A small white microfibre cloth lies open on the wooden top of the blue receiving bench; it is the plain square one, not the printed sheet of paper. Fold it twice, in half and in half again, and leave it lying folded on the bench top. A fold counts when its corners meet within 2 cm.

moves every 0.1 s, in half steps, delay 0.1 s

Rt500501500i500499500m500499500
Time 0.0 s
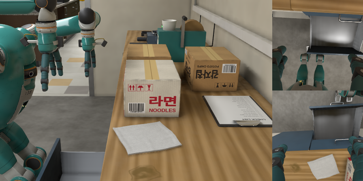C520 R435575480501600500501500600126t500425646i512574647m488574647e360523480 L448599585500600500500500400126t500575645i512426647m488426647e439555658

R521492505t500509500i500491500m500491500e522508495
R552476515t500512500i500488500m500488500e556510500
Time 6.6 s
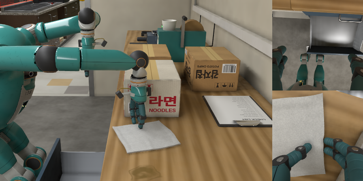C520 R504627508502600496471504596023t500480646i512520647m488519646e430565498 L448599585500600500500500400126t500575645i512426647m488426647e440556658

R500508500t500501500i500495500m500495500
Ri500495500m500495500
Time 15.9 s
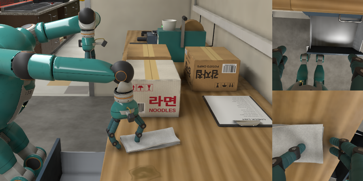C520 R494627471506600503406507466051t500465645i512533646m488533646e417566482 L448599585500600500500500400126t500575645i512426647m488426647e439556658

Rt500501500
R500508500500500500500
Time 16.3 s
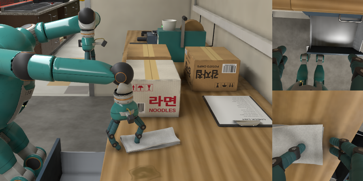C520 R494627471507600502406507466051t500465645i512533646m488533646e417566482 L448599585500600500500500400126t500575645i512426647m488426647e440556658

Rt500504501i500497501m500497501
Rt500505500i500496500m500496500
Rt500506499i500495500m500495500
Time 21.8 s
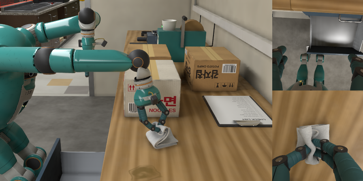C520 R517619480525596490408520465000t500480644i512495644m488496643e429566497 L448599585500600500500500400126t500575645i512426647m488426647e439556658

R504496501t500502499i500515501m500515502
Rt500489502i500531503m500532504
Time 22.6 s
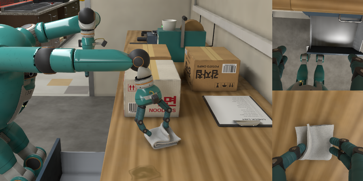C520 R519618480527596490409522465050t500466645i512533646m488533647e429566498 L448599585500600500500500400126t500575645i512426647m488426647e439556658

R506500501
R506498501499500498500
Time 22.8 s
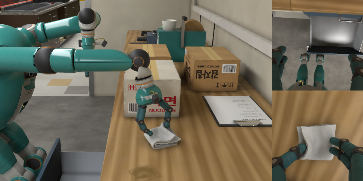C520 R520618481528595490409523465050t500466645i512533646m488533647e429566497 L448599585500600500500500400126t500575645i512426647m488426647e439556658

R507498504
R509500504499500496500
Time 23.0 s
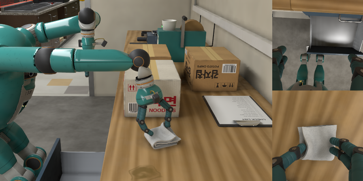C520 R520618481529595489409524465050t500466645i512533646m488533647e430566498 L448599585500600500500500400126t500575645i512426647m488426647e439556658

R509500504
R506500501
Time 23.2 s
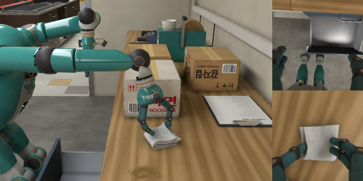C520 R521618481531595489410525465050t500466645i512533646m488533647e430566498 L448599585500600500500500400126t500575645i512426647m488426647e439556658

hold
hold
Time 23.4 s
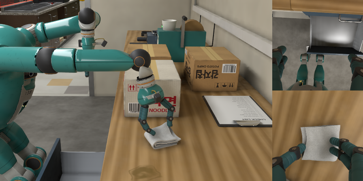C520 R522618481531595489410525465050t500466645i512533646m488533647e430566499 L448599585500600500500500400126t500575645i512426647m488426647e439556658

hold
hold
R502470500499500496500
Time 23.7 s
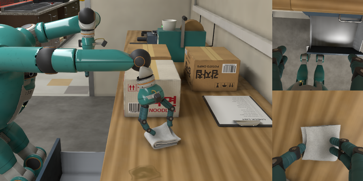C520 R522618481531595489410525465050t500466645i512533646m488533647e430566499 L448599585500600500500500400126t500575645i512426647m488426647e439556658

R502440500
R496426499499500498500
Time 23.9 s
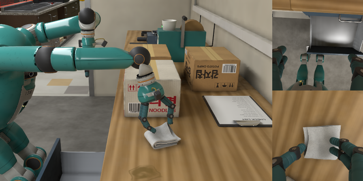C520 R522614482532594489410527465050t500466645i512533646m488533647e430565498 L448599585500600500500500400126t500575645i512426647m488426647e440556658

R488430497
R478432490500500502500
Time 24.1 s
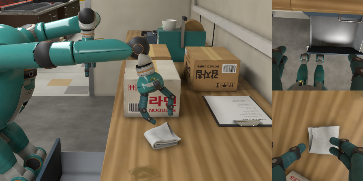C520 R521606481533594488410527465050t500466645i512533646m488533647e429561499 L448599585500600500500500400126t500575645i512426647m488426647e439556658

R472438489501500504500
R481460493501500504500
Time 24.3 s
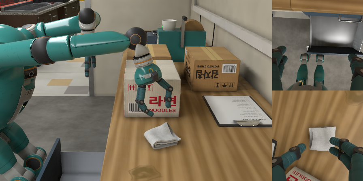C520 R519599480532594488410526465050t500466645i512533646m488533647e428558497 L448599585500600500500500400126t500575645i512426647m488426647e439556658

R494488499
R500502500
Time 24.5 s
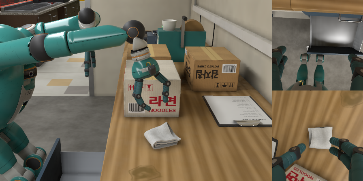C520 R517595480531594489410525465050t500466645i512533646m488533647e427555497 L448599585500600500500500400126t500575645i512426647m488426647e439556658

hold
hold
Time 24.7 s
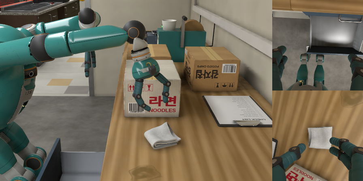C520 R517595480531595489410525465050t500466645i512533646m488533647e427555497 L448599585500600500500500400126t500575645i512426647m488426647e440556658

hold
hold
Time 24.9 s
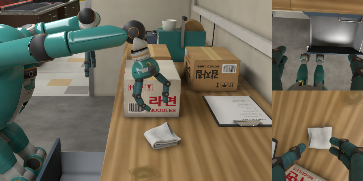C520 R517595480531595488410525465050t500466645i512533646m488533647e427555497 L448599585500600500500500400126t500575645i512426647m488426647e439556658

hold
hold
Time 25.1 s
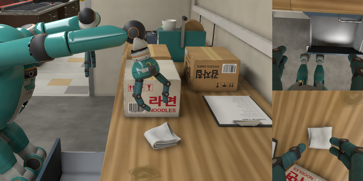C520 R517595480531595488410525465050t500466645i512533646m488533647e427555497 L448599585500600500500500400126t500575645i512426647m488426647e439556658

hold
hold
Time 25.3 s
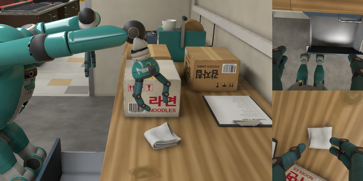C520 R517595480531595488410525465050t500466645i512533646m488533647e427555497 L448599585500600500500500400126t500575645i512426647m488426647e439556658

hold
hold
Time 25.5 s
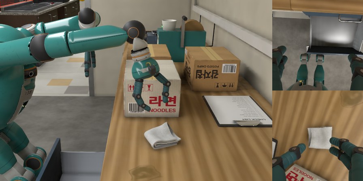C520 R517595480531595488410525465050t500466645i512533646m488533647e427555497 L448599585500600500500500400126t500575645i512426647m488426647e439556658

done
